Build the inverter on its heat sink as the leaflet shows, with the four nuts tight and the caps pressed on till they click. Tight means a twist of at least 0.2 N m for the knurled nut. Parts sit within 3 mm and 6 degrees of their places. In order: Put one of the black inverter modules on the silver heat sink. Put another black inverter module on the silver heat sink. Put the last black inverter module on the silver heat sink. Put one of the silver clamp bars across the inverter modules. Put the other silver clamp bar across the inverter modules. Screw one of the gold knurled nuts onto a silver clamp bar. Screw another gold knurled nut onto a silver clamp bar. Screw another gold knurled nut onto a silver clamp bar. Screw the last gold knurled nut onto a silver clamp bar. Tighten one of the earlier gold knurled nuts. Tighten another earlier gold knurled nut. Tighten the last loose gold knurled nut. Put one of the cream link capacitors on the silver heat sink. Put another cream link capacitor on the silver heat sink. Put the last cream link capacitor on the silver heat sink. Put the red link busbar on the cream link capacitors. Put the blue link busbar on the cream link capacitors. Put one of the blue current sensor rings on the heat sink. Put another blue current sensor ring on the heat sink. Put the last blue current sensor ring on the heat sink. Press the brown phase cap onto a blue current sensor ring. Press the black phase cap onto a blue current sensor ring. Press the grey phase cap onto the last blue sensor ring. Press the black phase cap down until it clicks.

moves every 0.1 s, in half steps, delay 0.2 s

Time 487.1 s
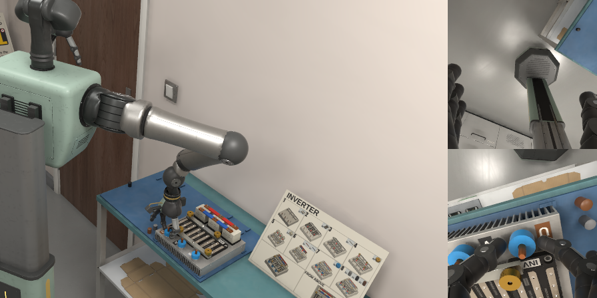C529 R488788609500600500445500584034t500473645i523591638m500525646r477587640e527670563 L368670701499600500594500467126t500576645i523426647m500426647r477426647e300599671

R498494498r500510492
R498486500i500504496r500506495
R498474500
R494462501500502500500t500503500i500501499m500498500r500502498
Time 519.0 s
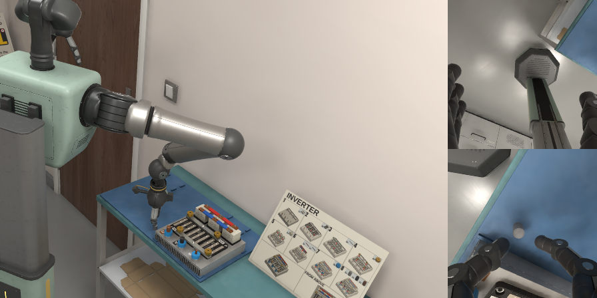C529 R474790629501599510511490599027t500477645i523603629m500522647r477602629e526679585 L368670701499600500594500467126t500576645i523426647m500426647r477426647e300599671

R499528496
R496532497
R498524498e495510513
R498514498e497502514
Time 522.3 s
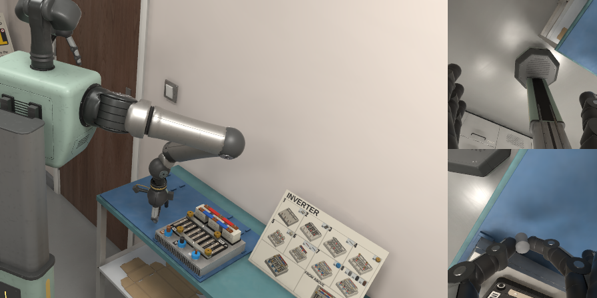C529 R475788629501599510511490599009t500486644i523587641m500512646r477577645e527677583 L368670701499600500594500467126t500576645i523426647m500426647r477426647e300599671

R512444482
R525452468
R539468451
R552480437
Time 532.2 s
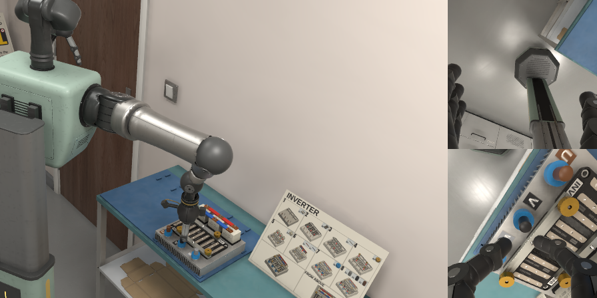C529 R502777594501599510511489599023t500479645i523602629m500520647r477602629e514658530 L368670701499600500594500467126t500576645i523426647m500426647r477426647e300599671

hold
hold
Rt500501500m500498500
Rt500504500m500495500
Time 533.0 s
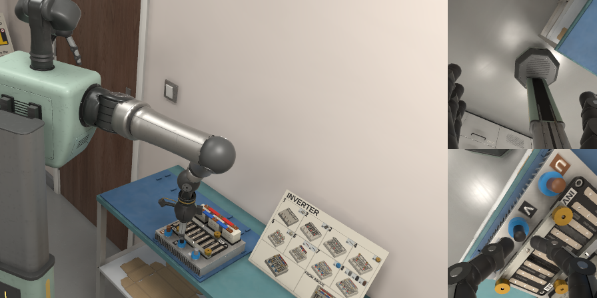C529 R501777596501599510511489599015t500482645i523602629m500515647r477602629e515658530 L368670701499600500594500467126t500576645i523426647m500426647r477426647e300599671

Rt500506500m500494500
Rt500506500m500494500
Rt500505500m500494500
Rt500506500
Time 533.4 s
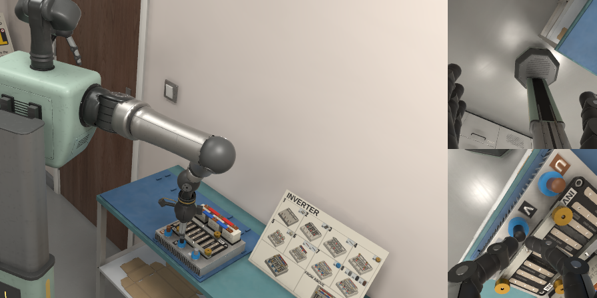C529 R501777596501599511511489599003t500488645i523602629m500509647r477602629e515658530 L368670701499600500594500467126t500576645i523426647m500426647r477426647e300599671

Rt500503499m500495498
Rt500511495i500497503m500483491r500496503
Rt500520489i500494505m500470481r500494505
R496500499t500525485i500494505m500463474r500494505
R496504499i500494505r500494505
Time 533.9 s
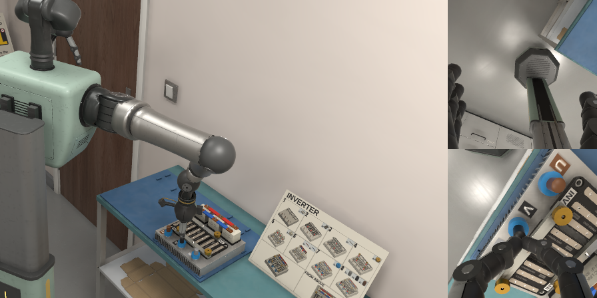C529 R501777596501599510511489599000t500492645i523601630m500504646r477600631e515658530 L368670701499600500594500467126t500576645i523426647m500426647r477426647e300599671

R498508498i500494505r500494505
R498512498i500493505r500493505
R496514497m500465475r500493504
R498520500t500519489m500469480
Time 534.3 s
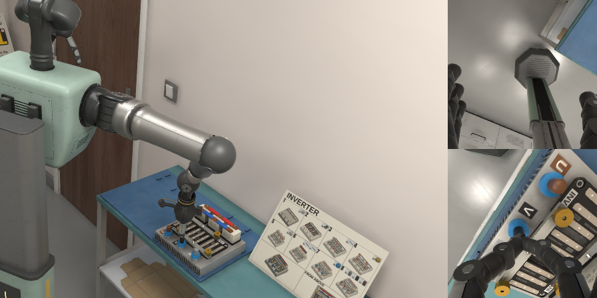C529 R501778595501599510511490599000t500493644i523594637m500504646r477594637e515659531 L368670701499600500594500467126t500576645i523426647m500426647r477426647e300599671

R498524500t500515492i500497502m500474485r500496502
R498526500t500511495i500498501m500480490r500496502
R498528500t500508498i500500499m500486494r500499501
Rt500504499i500503498m500491497r500503498
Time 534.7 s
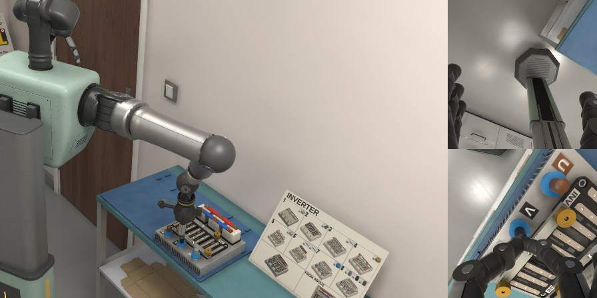C529 R501779595502599511511489599000t500493643i523589640m500504646r477587641e516659532 L367670701500600500594500467126t500576645i523426647m500426647r477426647e300599671

Rt500504500i500504497r500507496
R498526500i500505497r500507495
Ri500504497m500491498r500506496
Rr500504497
R498524500i500502498
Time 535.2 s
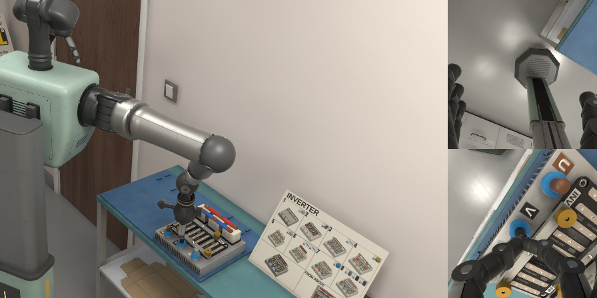C529 R501779595502599511511489599000t500493643i523592637m500505645r477592638e516659532 L367670701500600500594500467126t500576645i523426647m500426647r477426647e300599671

R498516500i500502499r500502499
R498508500
R498500500t500500499i500502498m500497499r500502498
R498494500t500493500i500504496m500508501r500505496
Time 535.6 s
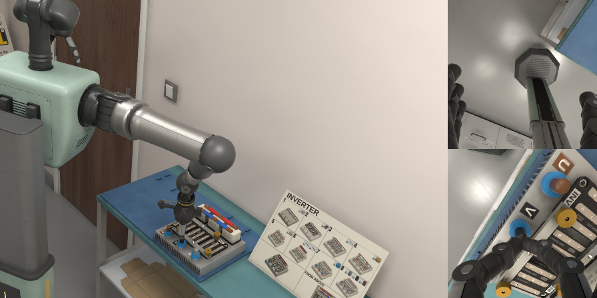C529 R501779595502599510511489599000t500492645i523596635m500504645r477596635e516659532 L368670701500600500594500467126t500576645i523426647m500426647r477426647e300599671

R498492502t500488500i500507494m500515501r500507494
R496492499t500488501
R496494499t500492500
R498494500t500496500m500504500
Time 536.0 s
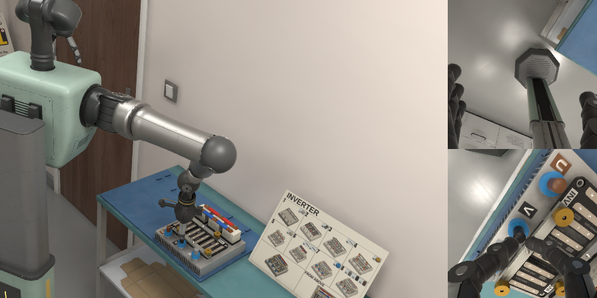C529 R501778596501599510511489599015t500483645i523602630m500516647r477602630e515658531 L368670701499600500594501467126t500576645i523426647m500426647r477426647e300599671

hold
hold
hold
hold
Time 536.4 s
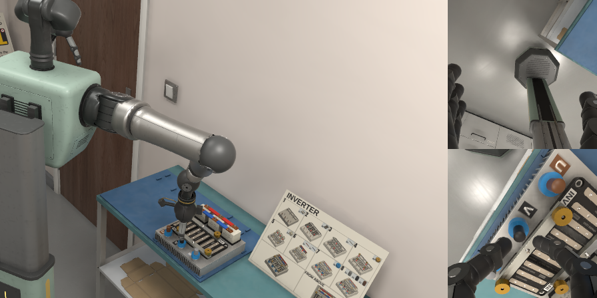C529 R501777596501599510511490599023t500479645i523603629m500519647r477603629e515658531 L368670701499600500594500467126t500576645i523426647m500426647r477426647e300599671

R498488500
R496474499
R495458497e486498477
R495448497498500500500t500498500m500502500e480494476
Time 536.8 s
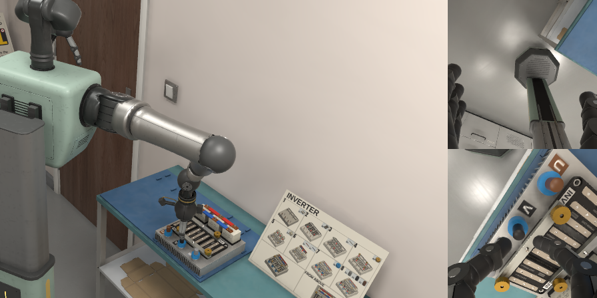C529 R501774596501599511511489599023t500479645i523603629m500520647r477603629e514657529 L368670701499600500594500467126t500576645i523426647m500426647r477426647e300599671

R493446494t500495500m500505500e486492481
R491450494496500501500t500492500m500508500e490494488
R491452494494500501500t500489500m500510500
R493456493494500501500t500488500m500511500
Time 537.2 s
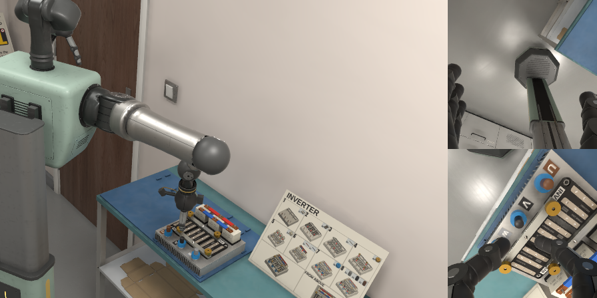C529 R500763595501600509511491599031t500475645i523603629m500524647r477603629e510656524 L368669701499600500594500467126t500576645i523426647m500426647r477426647e300599671

R496468489496500499500t500488500m500512500e489528483
R498480491496500499500t500488500m500512500e481568474
R496488497t500487500m500512500e482590480
R494494501t500487500m500512500e490572498
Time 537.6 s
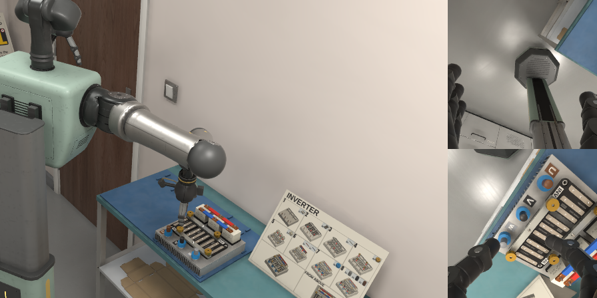C529 R499756593501600506511494599058t500462645i523603629m500537647r477603629e507662520 L368670701499600500594500467126t500576645i523426647m500426647r477426647e300599671

R493498503t500487500m500512500e499538504
Rt500487500m500512500e503510505
Rt500487500m500512500
Rt500487500m500511500
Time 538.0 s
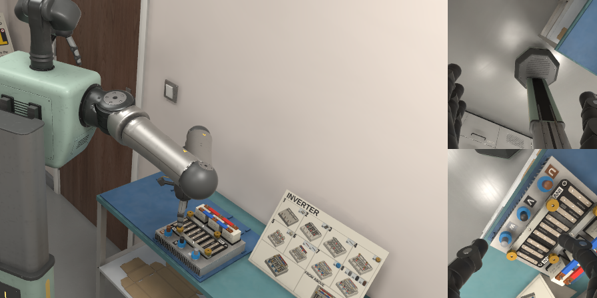C529 R499755593501600505511495599087t500447645i523603629m500552647r477603629e505672519 L368670701499600500594500467126t500576645i523426647m500426647r477426647e300598671

Rt500488499m500511499
Rt500490500m500511499
R498498498t500487499m500511499
Rt500491500m500508500
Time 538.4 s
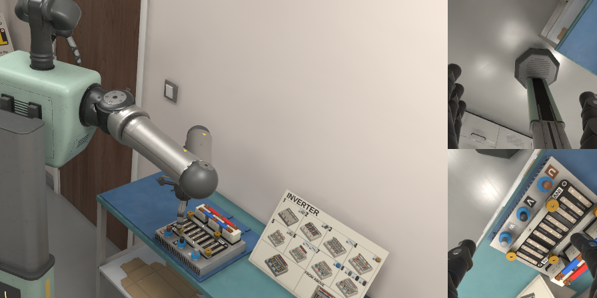C529 R499755593501600505511495599114t500434645i523603629m500566647r477603629e505672519 L368670701499600500594500467126t500576645i523426647m500426647r477426647e300598671

hold
Rt500498500
hold
hold
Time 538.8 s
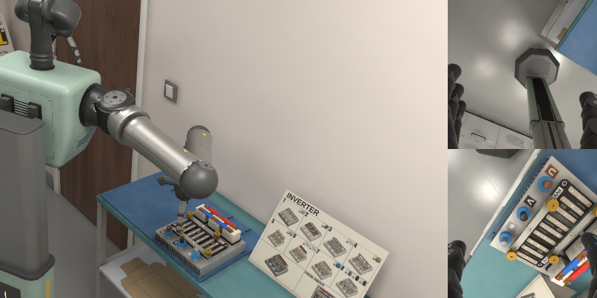C529 R499755593501600505511495599126t500425645i523603629m500574646r477603629e505672519 L368670701499600500594500467126t500576645i523426647m500426647r477426647e300598671

hold
hold
hold
hold
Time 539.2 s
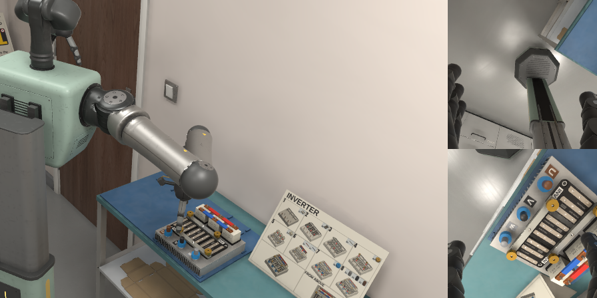C529 R499755593501600505511495599126t500424645i523603629m500574647r477603629e505672519 L368670701499600500594500467126t500576645i523426647m500426647r477426647e300598671

hold
hold
hold
hold
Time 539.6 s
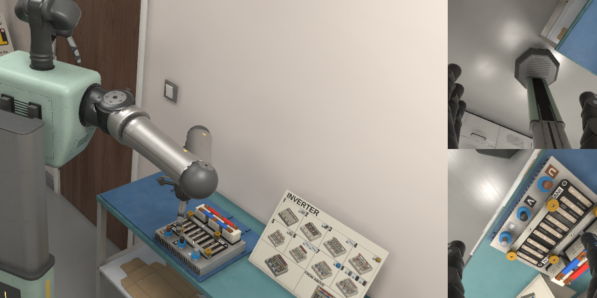C529 R499755593501600505511495599126t500424645i523603629m500574647r477603629e505672519 L368670701499600500594500467126t500576645i523426647m500426647r477426647e300598671

done
